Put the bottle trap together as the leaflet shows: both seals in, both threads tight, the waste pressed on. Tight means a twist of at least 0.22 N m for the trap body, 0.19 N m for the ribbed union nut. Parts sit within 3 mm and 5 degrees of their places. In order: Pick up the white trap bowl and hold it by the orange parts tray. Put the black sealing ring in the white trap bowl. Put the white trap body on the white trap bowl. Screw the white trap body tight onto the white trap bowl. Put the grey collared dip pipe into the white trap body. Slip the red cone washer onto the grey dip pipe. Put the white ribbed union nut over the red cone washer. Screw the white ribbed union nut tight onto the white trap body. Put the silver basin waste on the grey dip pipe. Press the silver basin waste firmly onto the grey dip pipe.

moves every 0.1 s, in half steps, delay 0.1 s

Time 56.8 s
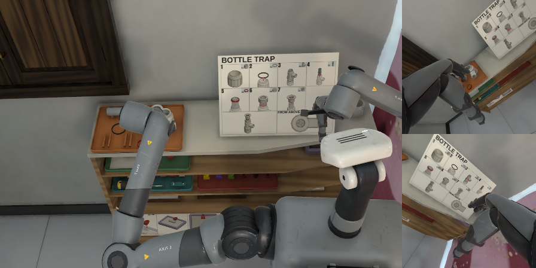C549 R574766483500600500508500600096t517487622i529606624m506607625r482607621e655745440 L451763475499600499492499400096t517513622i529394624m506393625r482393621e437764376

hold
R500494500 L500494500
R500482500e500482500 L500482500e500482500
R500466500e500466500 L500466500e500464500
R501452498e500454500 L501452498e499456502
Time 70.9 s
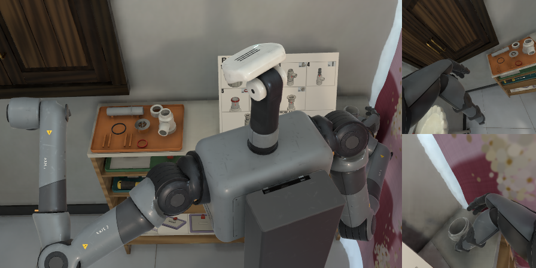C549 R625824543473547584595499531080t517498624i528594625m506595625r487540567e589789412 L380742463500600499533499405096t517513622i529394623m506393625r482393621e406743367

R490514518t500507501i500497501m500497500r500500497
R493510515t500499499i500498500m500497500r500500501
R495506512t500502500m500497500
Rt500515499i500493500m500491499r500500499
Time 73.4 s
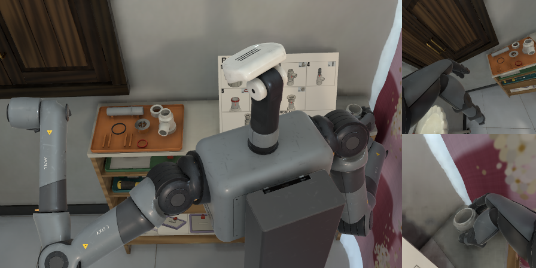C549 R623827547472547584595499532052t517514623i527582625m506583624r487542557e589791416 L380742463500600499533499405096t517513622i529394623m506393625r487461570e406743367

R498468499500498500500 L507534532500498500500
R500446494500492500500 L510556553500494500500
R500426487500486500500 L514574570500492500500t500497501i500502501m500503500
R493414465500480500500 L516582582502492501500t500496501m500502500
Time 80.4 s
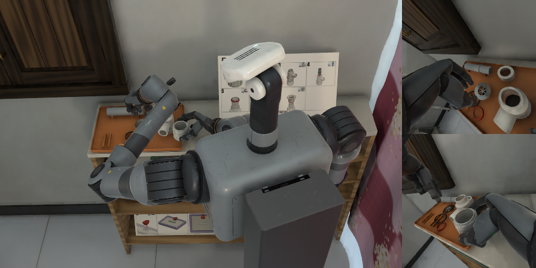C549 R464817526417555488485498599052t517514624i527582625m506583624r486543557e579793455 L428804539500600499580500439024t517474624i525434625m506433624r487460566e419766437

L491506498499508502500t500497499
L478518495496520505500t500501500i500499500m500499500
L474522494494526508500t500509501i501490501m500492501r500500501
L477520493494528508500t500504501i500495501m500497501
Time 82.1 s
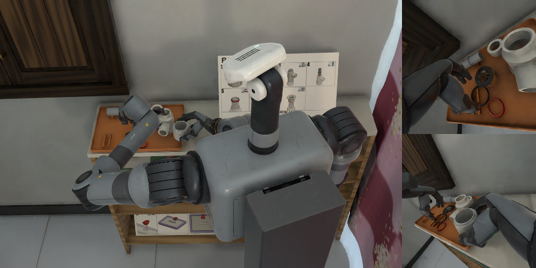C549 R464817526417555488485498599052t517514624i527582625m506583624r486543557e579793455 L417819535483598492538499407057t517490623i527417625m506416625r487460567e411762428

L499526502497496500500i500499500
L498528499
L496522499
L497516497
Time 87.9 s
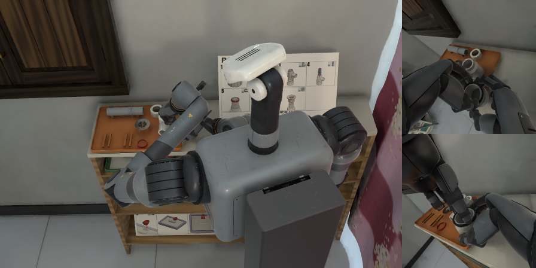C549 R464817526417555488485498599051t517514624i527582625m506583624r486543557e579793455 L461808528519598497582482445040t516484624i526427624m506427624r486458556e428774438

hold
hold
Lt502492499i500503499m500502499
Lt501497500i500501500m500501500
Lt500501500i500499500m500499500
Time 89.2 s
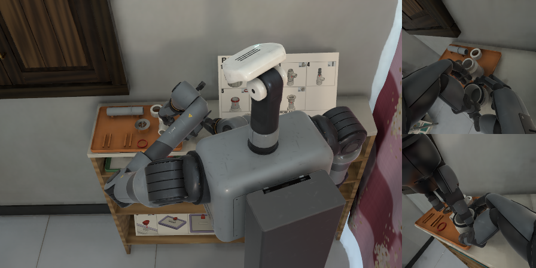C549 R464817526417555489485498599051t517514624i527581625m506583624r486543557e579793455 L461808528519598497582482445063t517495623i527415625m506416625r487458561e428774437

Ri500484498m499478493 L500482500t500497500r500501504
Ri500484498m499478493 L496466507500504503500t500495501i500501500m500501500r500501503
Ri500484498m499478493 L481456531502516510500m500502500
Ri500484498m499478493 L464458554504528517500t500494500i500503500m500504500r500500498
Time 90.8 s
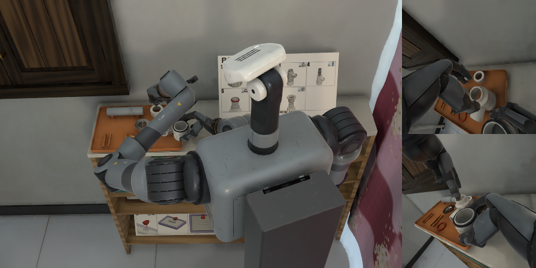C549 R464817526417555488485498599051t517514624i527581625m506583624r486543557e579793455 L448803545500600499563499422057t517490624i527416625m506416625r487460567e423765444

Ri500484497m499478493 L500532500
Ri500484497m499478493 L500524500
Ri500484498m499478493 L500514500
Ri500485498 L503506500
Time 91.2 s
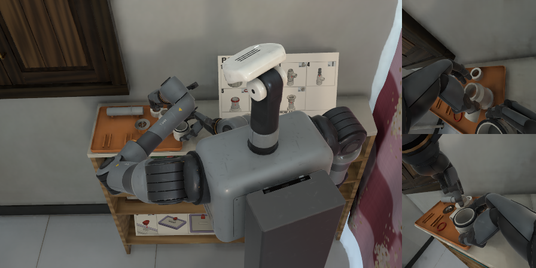C549 R464817526417555488485498599051t517514624i527581624m506582624r486543557e579793455 L448809545500600499563499422057t517490624i527416625m506416625r487460567e424767443

Ri500485498
Rt503536491i500484498 L500500500
Ri500484498 Lt500498500i500503500m500503500
Ri500484498 Lt500492500i499508500m500508500
Ri500484498 Lt500488500i499512500m500512500
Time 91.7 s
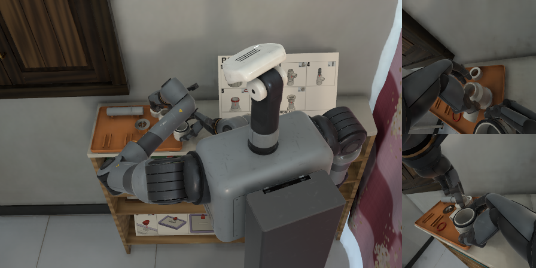C549 R464817526417555488485498599051t517514624i527581624m506582624r486543557e579793455 L448810545500600499563499422057t517490624i527416625m506417625r487460567e424767443

Ri500484498 Lt500489500i499512500m500512500
Ri500484498 Lt500490500i499511500m500511500
Ri500484498 Lt500498500i500502500m500502500
Ri500484498 Lt501488497i500505498m500505497r500500499
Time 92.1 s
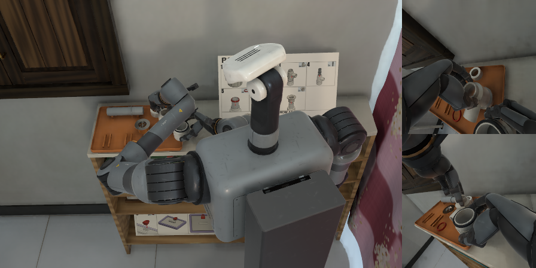C549 R464817526417555488485498599051t517514624i527581624m506582624r486543557e579793455 L448810545500600499563499422035t516480624i526429625m506429625r487460567e424767443

Ri500484498 Lt503474492i499511496m500511495r500500497
Ri500484498 Lt504464487i499517495m500516493
Ri500484498 Lt504466488r500500497
Ri500484498 Lt504466488i498519495m500519493r500500497
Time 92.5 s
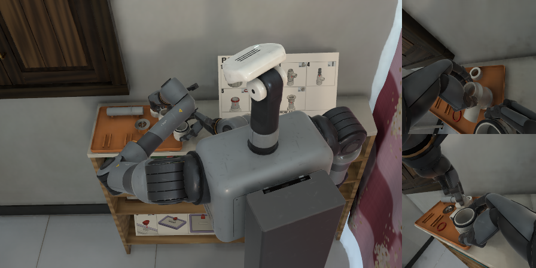C549 R464817526417555488485498599051t517514624i527581624m506582624r486543557e579793455 L448810545500600499563499422032t517478623i526429624m506429624r487460565e424767443

Ri500484498 Lr500500497
Ri500485498 Lr500500497
Ri500485498 L500498500
Ri500484498 L501482498t504467488r500500497
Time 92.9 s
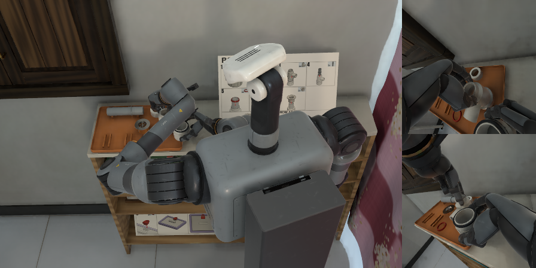C549 R464817526417555488485498599051t517514624i527581624m506582624r486543557e579793455 L448810545500600499563499422032t517477623i526429625m506429624r487459561e424767443

Ri500484498 L501462498500502500500
Ri500484498 L498436499500506500500e482476506
Ri500485498 L500416494500512497500t504468489i499518495m500518493r500499498
Ri500485498 L506400481500514497500
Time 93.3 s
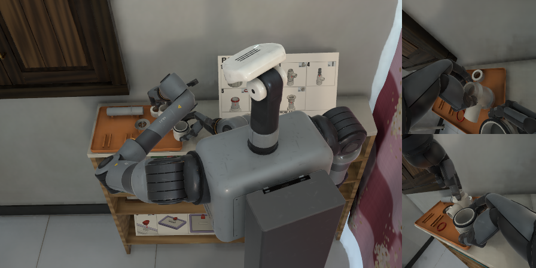C549 R464817526417555488485498599051t517514624i527581624m506582624r486543557e579793455 L448800544500600499560499420031t517477623i526429625m506429624r487459558e420763444

Ri500484498 L516400463500514500500t503469490m500517494r500499499
Ri500484498 L538418443500514500500i499517495r500498499
Ri500485498 L558444429498512499500t503470490e488498487
Ri500485498m499478493 L562484434498508499500
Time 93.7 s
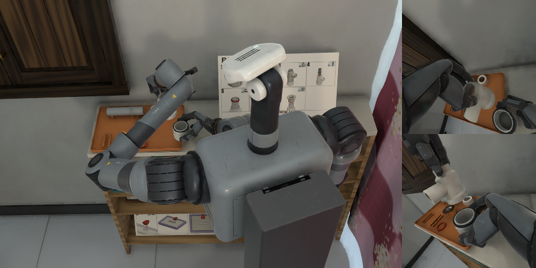C549 R464817526417555488485498599051t517514624i527581624m506582624r486543557e579793455 L452782537501600500553499415031t516477623i526429625m506429625r487458557e417760442

Ri500485498m499478493 L550516451498506499500
Ri500484498m499478493 L531532473
Ri500484498m499478493 L509530492
Ri500485498m499478493 L500520500
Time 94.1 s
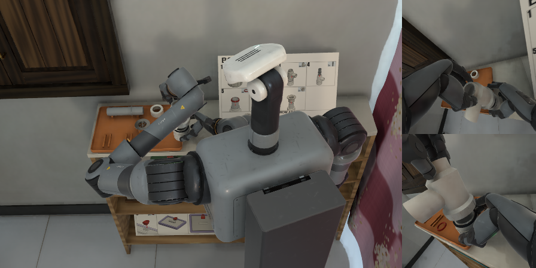C549 R464817526417555488485498599051t517514624i527581624m506582624r486543557e579794455 L463784526502600499548499413031t516477623i526429625m506429625r486457556e417764438

Ri500485498m499478493
Ri500485498m499478493
Ri500485498m499478493 Lt504471491m500516494
Ri500485498m499478493
Ri500485498m499478493 L502502501499500504500
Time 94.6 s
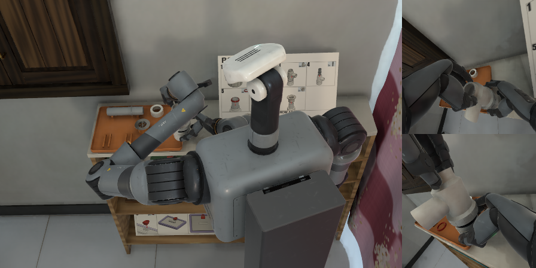C549 R464817526417555488485498599051t517514624i527581624m506582624r486543557e579794455 L463785526502600499548498413031t516477623i526429625m506429625r486457556e417764438

Ri500485498m499478493 L503506503501500508500
Ri500485498m499478493 L503508503501500508500
Ri500485498m499478493 L502506501500500506500
Ri500485498m499478493
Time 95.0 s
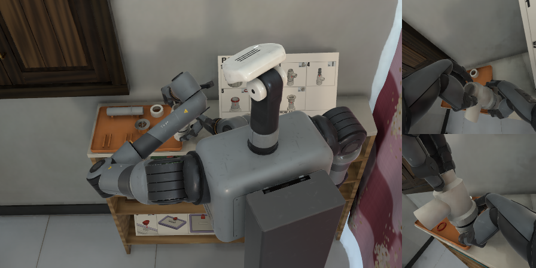C549 R464817526417555488485498599051t517514624i527581624m506582624r486543557e579794455 L463787527497600499549500413032t516478623i526429624m506430625r486457556e418764439

Ri500485498m499478493 L500500500500500503500
Ri500485498m499478493
Ri500485498m499478493 L501500498500500500500
Ri500485498m499478493
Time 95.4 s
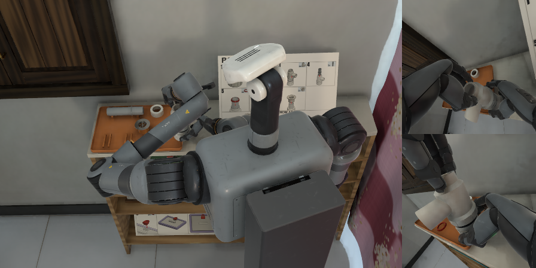C549 R464817526417555488485498599051t517514624i527581624m506582624r486543557e579794455 L463787527495600499548502413032t516478623i526429624m506430625r486457556e418764440

Ri500485498m499478493 L500502497
Ri500485498m499478493 L500504497
Ri500485498m499478493 L500506497
Ri500485498m499478493 L500508500
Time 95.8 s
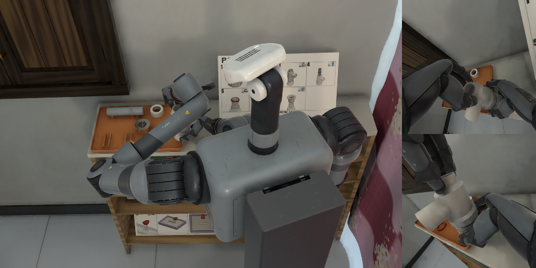C549 R464817526417555488485498599051t517514624i527581624m506582624r486543557e579794455 L463787527496600499549501413032t516478623i526429624m506430625r486457556e418764439

Ri500485498m499478493 L500510500
Ri500485498m499478493 L500510500
Ri500485498m499478493 L500506500
Ri500485498m499478493
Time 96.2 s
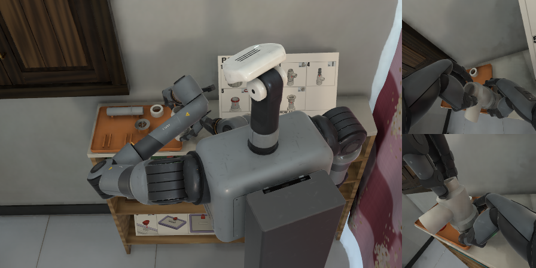C549 R464817526417555488485498599051t517514624i527581624m506582624r486543557e579794455 L463790527496600499549501413032t516478623i526429624m506430625r486457556e418765439

Ri500485498m499478493
Ri500485498m499478493
Ri500485498m499478493 L500502500500508500500t503477494i499512497m500512496
Ri500485498m499478493 L500502500497548500500t501492499i500504499m500504499
Ri500485498m499478493 L498502499494592500500t499500500i500501500m500501500e441458455
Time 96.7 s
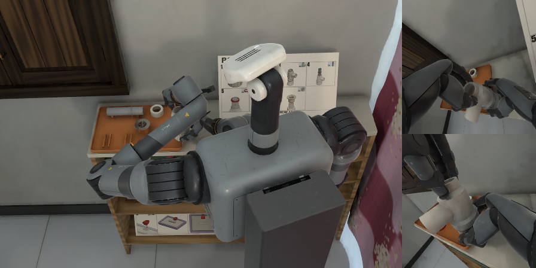C549 R464817526417555488485498599051t517514624i527581624m506582624r486543557e579794455 L463790527496600499543501409032t517478623i526429624m506430624r486457556e418765438

Ri500485498m499478493 L498502499496614499500t499499500i500501500m500501500
Ri500485498m499478493 L497502497496616499500t500496500i500500501r500503510
Ri500485498m499478493 L498502499496614499500t500489498i500502499m500503499
Ri500485498m499478493 L500502500494610498500t501483497i500506499m500506499r500501505
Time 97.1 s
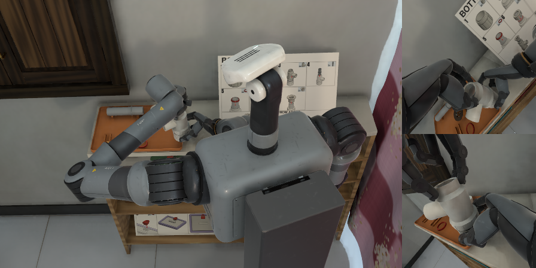C549 R464817526417555488485498599051t517514624i527581624m506582624r486543557e579794455 L463790527494600499463497407035t517480624i526428625m506429625r487459561e407754431

Ri500485498m499478493 L499504502494606498500t501479495i499509498m500509497r500499498
Ri500485498m499478493 L499504502494606498500t501478495i499510498m500510497r500500497
Rt502536491i500485498m499478493 L500504500493610499500t500479495m500511497r500500497
Ri500485498m499479493 L500502500494614500500t500480495i499509498r500500497
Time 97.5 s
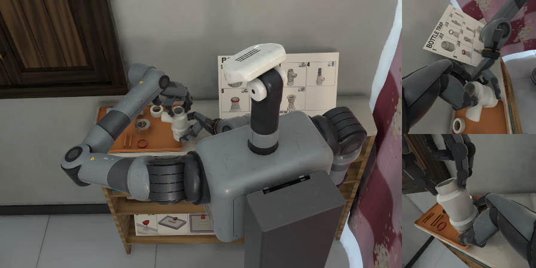C549 R464817526417555488485499599051t517514624i527581624m506582624r486543557e578794455 L463790527495600501404495471033t518478624i526428625m506428624r487459561e407745441

Ri500485498m499478493 L500502500494618500500t500481495m500510497
Ri500484498m499478493 L501502498493618502500t500482496m500509498r500499497
Ri501485498m499478493 L500504497492618503500
Ri501485498m499478493 L500504497493618505500t500483496i499508498r500499498e574448579
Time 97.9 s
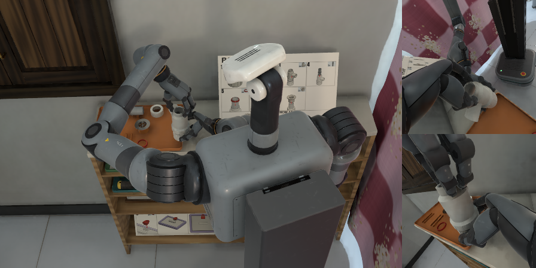C549 R464817526417555488485499599051t517514624i527581624m506582624r486543557e578794455 L464790527496600502411496545033t517478624i526428625m506428624r487458558e417743455

Ri501485498m499478493 L498502499495588503500e554440560
Rt504536491i501485498m499478493 L497500500497540503500t501484496r500499499
Ri501485498m499478493
Ri501485498m499478493
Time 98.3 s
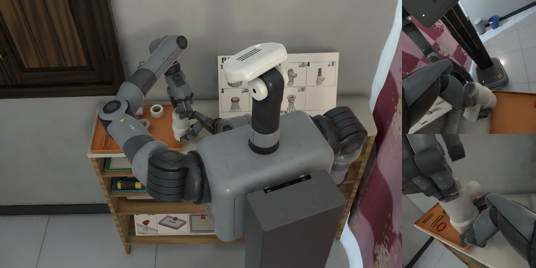C549 R464817526417555489485498599051t516514624i527581624m506583624r486543557e578793455 L464790527497600501444497583033t517478624i526428625m506428625r486457557e428734467

Rt504534492i500485498m499479494 Lt502483496i499509498
Rt501517498i500493500m499490498
Rt499500500i500501500m500499500
Rt500499500m500501500
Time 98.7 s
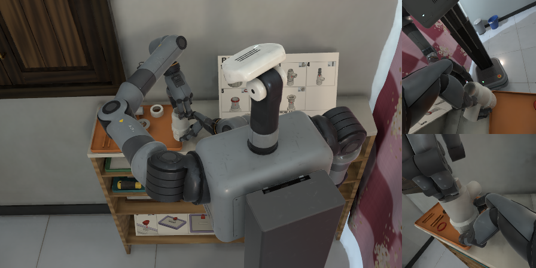C549 R464817526417555488485498599053t516513624i527582625m506583624r486543557e578793455 L464790526496600501444497583033t517478624i526428625m506428625r486457556e428734467

Rt500499500i500501500m500501500 Lm500511497
Rt500499500i500502500m500502500
Rt500498500i500503500m500503500
R503502500499500504500t500496500i500504500m500504500
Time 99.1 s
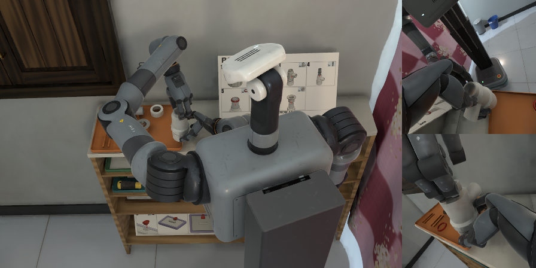C549 R464816526417555489485498599059t516510624i527585625m506586624r486543557e579793455 L463791526496600501444497583033t517478624i526428625m506429625r486457556e428734467

R501504498498500514500m500501500
R501504498496500523500i500499500m500499500r500500501
R501504498495500527500t501499500m500497500r500499505
R500504500495500527500t501500500i500497500r500497507 Lt502484496m500509497
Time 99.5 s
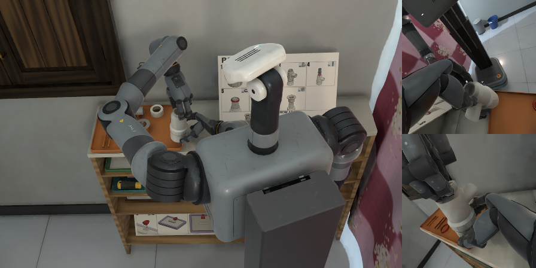C549 R464817526410542487485498599063t516507624i527586625m506586624r486543558e584791461 L463790526496600501444496583033t517478624i526428625m506429625r486457556e428734467

R502506501495500525500t501501500r500498507
R506508505495502522500i500499500
R508508506496502520500t501500500m500500501r500500504
R502504501498500514500t500505500i500495500m500495501
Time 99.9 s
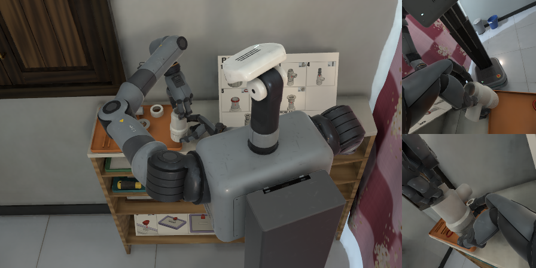C549 R465818527404526487486499599061t517508624i527585625m506585624r487541565e591778483 L463791527496600501444496583033t517478624i526428625m506429625r486457556e428734467

R500500497 Lt502482496
Ri500495500m500495500
Rt500499500i500501500m500495500 Lt502483496
Rt500508500i500496500m500496499r500500499 Lt501492499i500504499m500504499
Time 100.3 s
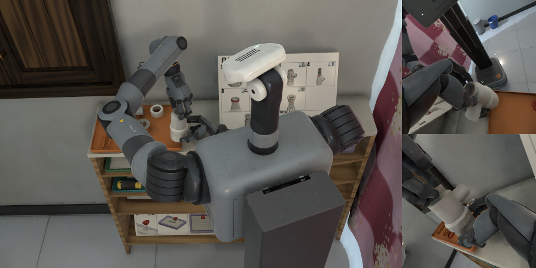C549 R465818526404523487486499599055t517510624i527582625m506581625r487541567e590776485 L463790526496600501444496583033t517478624i526428625m506429625r486457556e428734467

Rt501523497i499489499m500490497r500500497 L500500500500502500500t500501500i500499500m500500501e500490503
Rt502536492i499483497m500485495 Lm500499500e500490503
Rt503538491i499482497m500483495r500500497 Lt500501500i500498500m500498500
Rt504538491i498480497m500481495r500500497 Lt500502500i500498500m500498499
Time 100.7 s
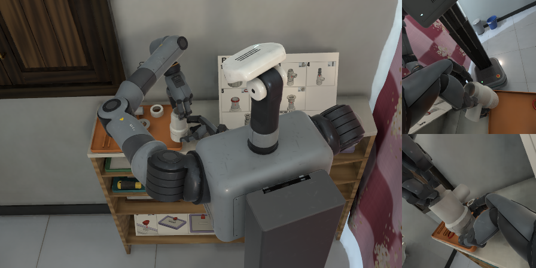C549 R465818526404523487486499599051t516512624i527581624m506580624r487541564e590776485 L463791526496600501445496583036t517480624i526427625m506428625r486457556e428733467

R500498500r500500497 Lt500503500i500497500m500497500
Rr500500497 Lt500508500i501493500m500492500r500502504
Rt504538490r500500497 Lt500506500m500493500r500503506
Li500497500m500496500r500502507
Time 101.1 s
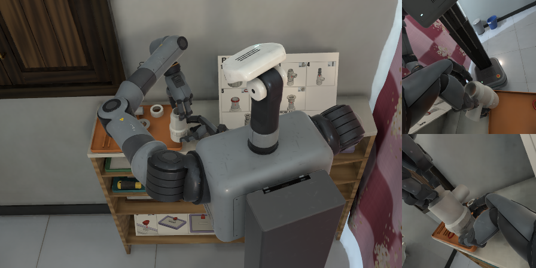C549 R464818526404523487486499599051t516512624i527580625m506579624r487541561e590776485 L463790526496600501445496583046t517484624i526421625m506422625r487458559e428733467

R501496498r500501497 Lr500500506
Lr500500504
hold
R500500500499500502500t505538490r500501499 Lr500500501
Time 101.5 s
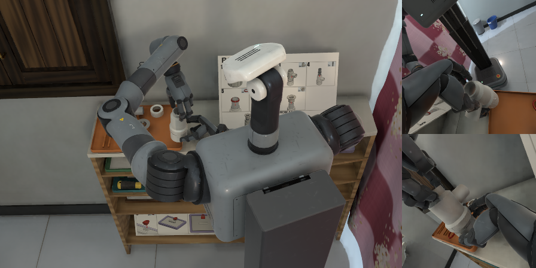C549 R465817526404523487486499599051t516512624i527580625m506579625r487542557e591776485 L463790526496600501445496583051t517487624i527420625m506420625r487460566e428733467

Lr500500501
R500500500500500500500 L500500500500488500500
R500498500501500496500 L498500499501448498500
R500498500502500494500 L496500499504406498500e429506445
